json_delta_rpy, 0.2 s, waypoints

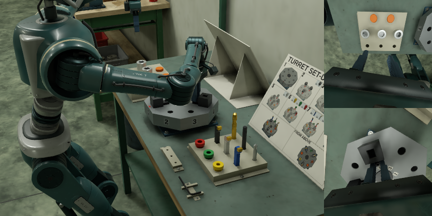R 505 -55 105, 0 0 -100, -78 -62 0, 14. L 405 360 282, 0 0 -100, -22 -98 0, 54. Base. Camera -49 -1308 798, 28 84 -47, 94 -34 -4

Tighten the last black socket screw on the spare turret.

{"right": {"position": {"x": 0.4, "y": -0.4, "z": 0.5}, "rotation": {"roll": 0.0, "pitch": 0.0, "yaw": 27.2}}, "left": {"position": {"x": 0.2, "y": -0.5, "z": -0.4}, "rotation": {"roll": 0.1, "pitch": 0.0, "yaw": -0.2}}, "base": {"forward": -0.6, "left": -0.4, "turn_left": 0.0}}
